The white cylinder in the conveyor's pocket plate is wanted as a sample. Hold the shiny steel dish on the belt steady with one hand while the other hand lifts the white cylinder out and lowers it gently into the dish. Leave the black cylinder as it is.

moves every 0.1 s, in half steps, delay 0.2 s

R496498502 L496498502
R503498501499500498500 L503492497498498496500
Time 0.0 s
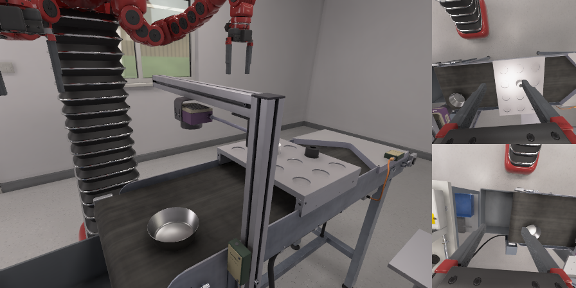C521 R410518363500600500583500556080e373455395 L522512466500600500583500556080e491450504

R510496498498498495495 L512484488496498495500
R522496495497496488500 L524476480491496491500e508498488
R532494492495494485497e498512496 L532472474488494488500
R539492489494492481500 L537468470487492486500e508504490
R547488487492492477495 L543462469484492483500
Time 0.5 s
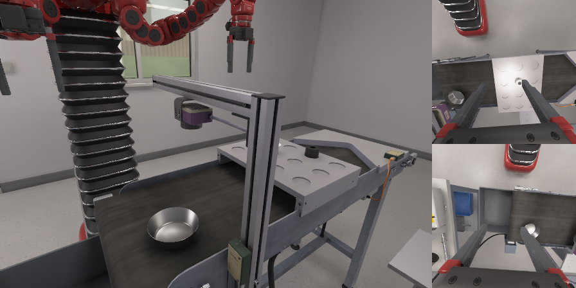C521 R412518362503600499583498556075e373455395 L525510465502600498582500557080e491449503

R551490486490490474500 L542464468483492481500
R558490482490490469495 L545464469480490480500
R562488483490488469500 L545462469479488479500e500512500
R567490483490488467495e498530496 L547462474476486476500
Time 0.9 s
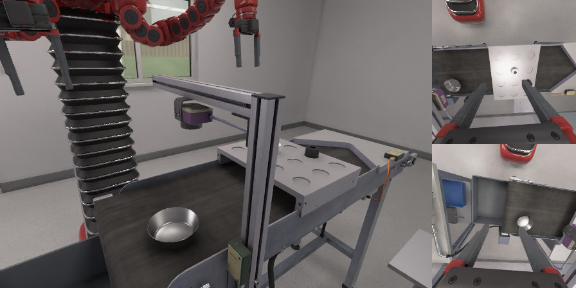C521 R419517360513599496580492560067e373458395 L531505460510599491580498560080e492449502

R570488484489488466500 L547466478475488474500
R570484484488488464495 L546468481475488474500e488540508
R571480483487488462500 L543472487475488474500
R572484480487486462495 L538476492475486474500
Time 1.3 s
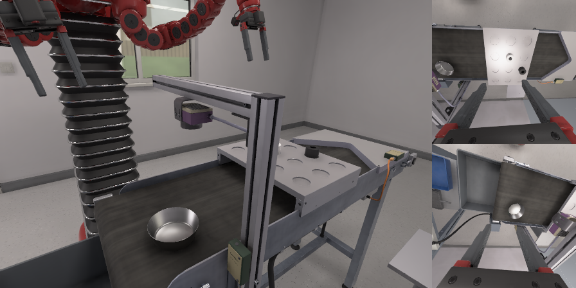C521 R430516357530595492573483566057e372463394 L539500455523595480575496566080e492452504

R569484482487488466500 L535472491474488472500
R561486483489490470500e507520501 L526480495478490477500e461574458
R551486486490492474495e507516501 L520488500480490480500e456584432
R549484482489492472500e506518499 L520496504481490482500e449584418
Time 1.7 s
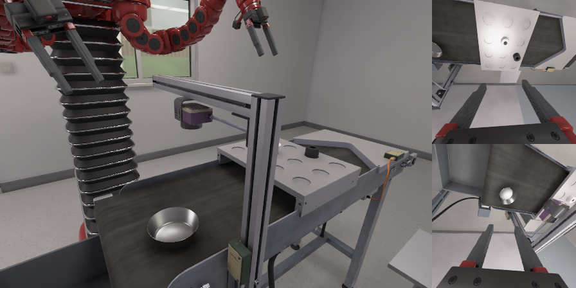C521 R444513353551585488562473573047e373470393 L547495452540586468568495573080e490459507

R552486483491490471497 L523498507481488482500e442562425
R553486487490490469500 L521500512481488482500e443552434
R552488489491490471497 L517498514481490482500e451546441
R548486489490492474500 L517500512484490483500
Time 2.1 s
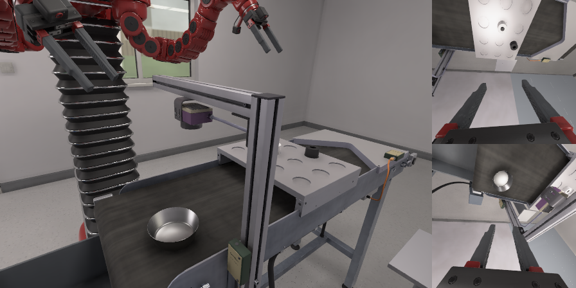C521 R452511350562577487555469578039e373472392 L551493451551577461564496576080e485473498

R543488489491492476500 L515500509486490484500e473542460
R538490492493494479500 L511498506489490485500
R531492495494494483500 L509498505492492488500
R521492497494496487500 L504496505493496490500
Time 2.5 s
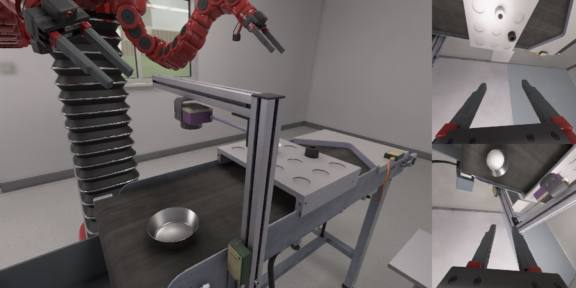C521 R462509348575564488544465583036e375475391 L555492453561566456559500581080e477480490

R511492499497498493503 L502496504
hold
R498496501499500498500
R496498502499500498496
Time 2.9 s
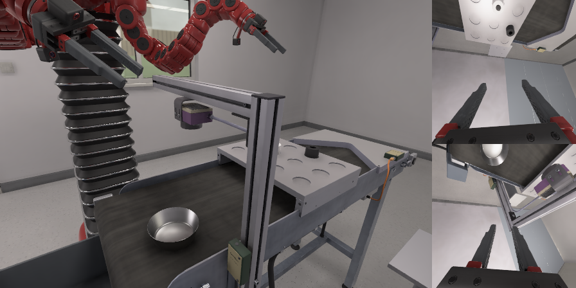C521 R466508346581558488538464585036e377478390 L557492454566560455557500582080e475484487

hold
hold
hold
hold
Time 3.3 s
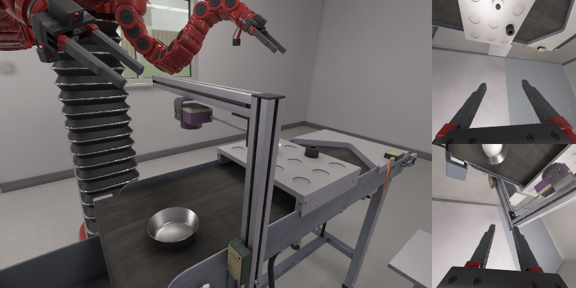C521 R467508346581557488538464585036e377478390 L557492454566560455557500582080e474484487

hold
hold
R497496503 L496496502
R495494504 L495494502
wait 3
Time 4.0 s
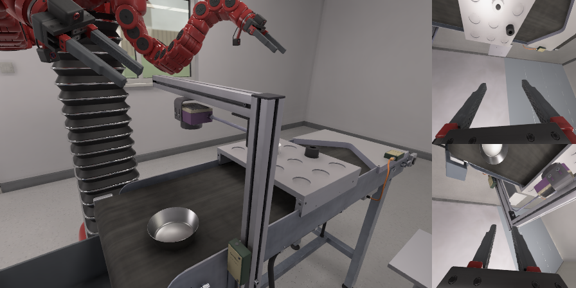C521 R467508346581557488538464585034e376479390 L557492454566560455557500582080e474484487

hold
R497500503 Le507508497
R497506503e504506498 L496504502e507512497
R497514503e504514498 L496514502e505520498
R498524501e504524498 L498524501e503530501
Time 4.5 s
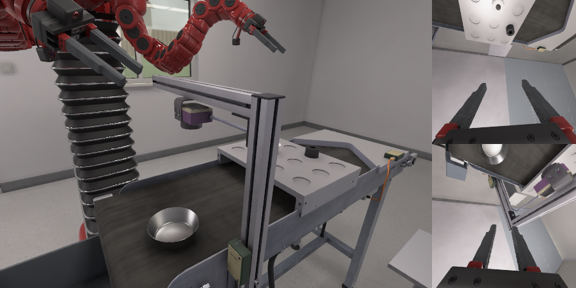C521 R466507347581557488538464585034e376479390 L556492454566560455557500582080e474484487

R498534501e504534498 L499534503e503540501
R498544501e504542498 L499542503500498500500e502546499
R497552503e502550499 L498552501e499552498
R497558503e502556499 L496558502e498558496
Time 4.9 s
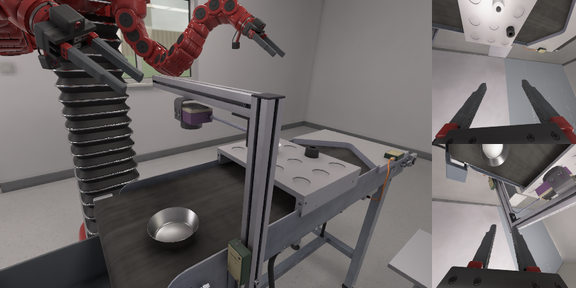C521 R466511347581557488538464585034e376483390 L556495454566560455557500582080e475488486

R496554502e502554499 L496554502e500558500
R496552502e504552498 L496552502e502556499
R497550503e504550498 L498550501e503554501
R497550503e502548499 L498550501e503554501
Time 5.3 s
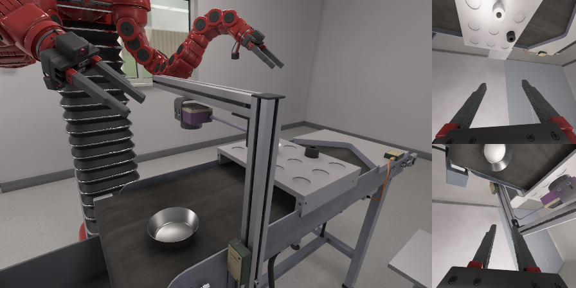C521 R466521347581557488538464585034e376492391 L556506454566560455556500583080e474497486

R499550503e502548499 L496550502e503554501
R498556501e502554499 L496556502e502558499
R496554502e504552498 L497554503e503558501
R496550502e504550498 L498550501e504554500
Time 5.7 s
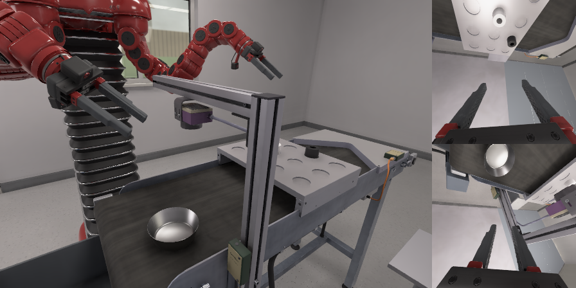C521 R466530347581557488538464585034e376501391 L556515454566560455556500583080e474507486

R497546503e502546499 L498546501e503550501
R499546503e504546498 L498546501e503550501
R499546503e502546499 L496546502e503552501
R498550501e504550498 L496550502e503554501
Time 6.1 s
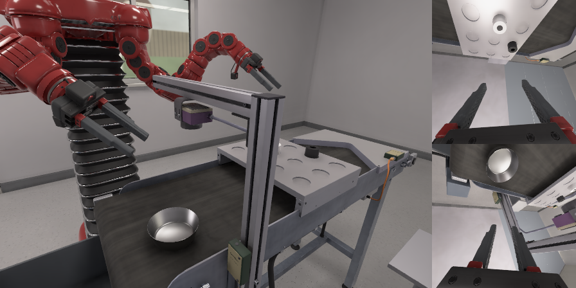C521 R466539347581557488538464585034e376511391 L556523454566560455556500583080e474516486

R496554502e502552499 L496552502e503556501
R496556502e502554499 L498554501e503558501
R497554503e502554499 L499554503e504558500
R497550503e502550499 L498550501e503554501
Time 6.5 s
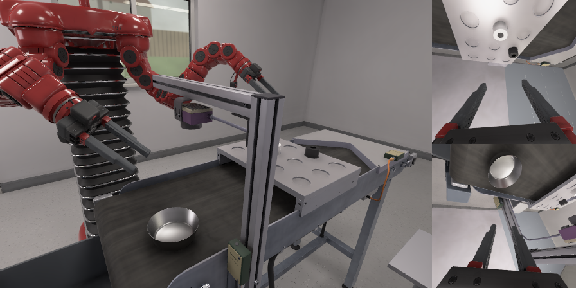C521 R466549347581557488538464585034e377520390 L556533454566560455556500583080e474525486

R499550503e504550498 L498550501e503554501
R498554501e504552498 L496552502e502556499
R498550501e504550498 L496550502e503554501
R496550502e502550499 L498550501e503556501
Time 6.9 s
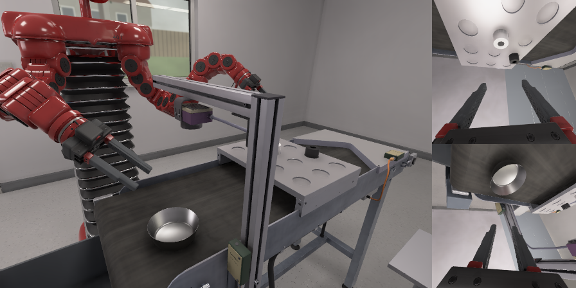C521 R466558347581557488538464585034e376529391 L556542454566560455556500583080e474534486

R497552503e502552499 L498552501e503558501
R496554502e502554499 L499554503e503560501
R498554501e504554498 L498554501e502558499
R498550501e504550498 L498550501e502552499
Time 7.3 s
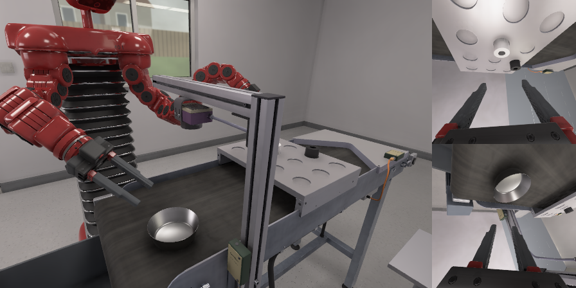C521 R466567347581557488538464585034e376538390 L556552454566560455556500583080e474543486

R499544503e502544499 L496544502e502548499
R499540503e502542499 L496540502e503546501
R497536503e501538497 L496536502e506544504
R496528502 L498528501
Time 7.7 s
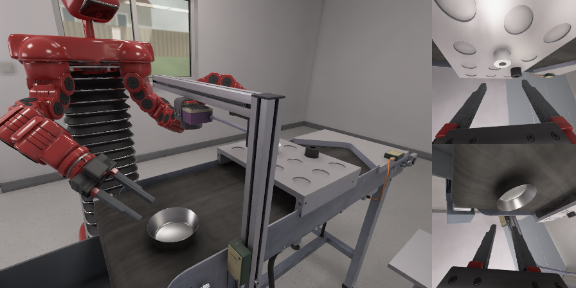C521 R466576347581557488538464585034e377547391 L556561454566560455556500583080e474552486

R498518501e501520497 L498516501e505524502
hold
hold
L498498501
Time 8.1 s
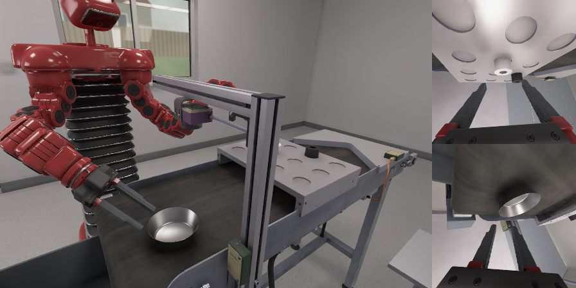C521 R466582347581557488538464585034e376553390 L556566454566560455556500583080e475558486

hold
hold
R499502503498500501503 L500502500
R503506501 L502506499
R504512500496500502496 L504512498
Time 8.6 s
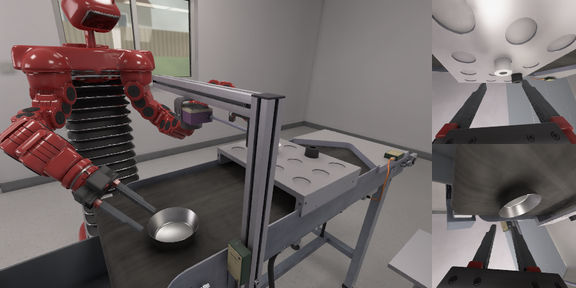C521 R466582347581557488538464585034e376554390 L556567454566560455556500583080e475559486

R507516501496498502494 L505514496500500500497e511518499
R509520500494498501500 L506518495
R509522500494496501500 L508520494500502500495
R511522499494496501500 L510522493
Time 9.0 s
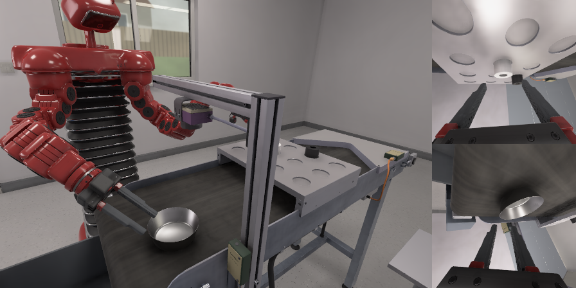C521 R467585347581558487538466586031e377554391 L557569453566560455556500583080e475561486

R512524501492496501497 L510524493
R513524500492498501500 L510526493
R514526498492498501500 L510526493500500500497
R514524498 L510526493
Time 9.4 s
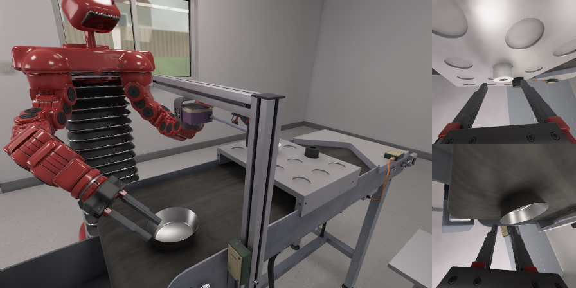C521 R470589346581558487536470588028e379556391 L559573452566560455557500582075e477564487

R513524499495498502500 L510524493
R511522499 L509520496500500500500
R509520500498500501503 L507518497
R505516498 L505514498
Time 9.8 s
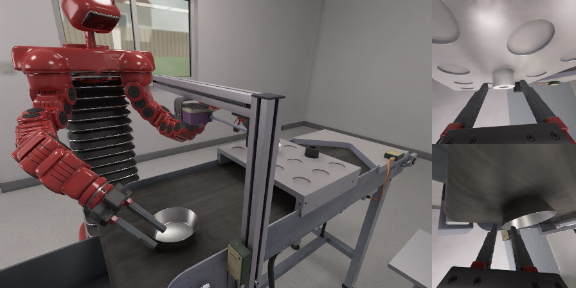C521 R473594346580558486535473590028e382557391 L561578450566560455557500582072e478567487

R504512498 L503512497500500500503
R503506501500500500495
R499502503 L497500499500500500495
L497498499
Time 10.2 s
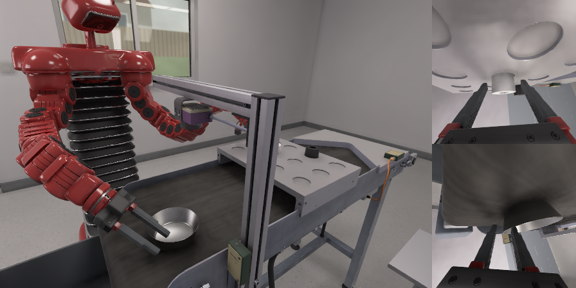C521 R474597345580558486535473590031e384558391 L562581450566561455557500583075e478568488

hold
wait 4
R496498502500500500497
hold
hold
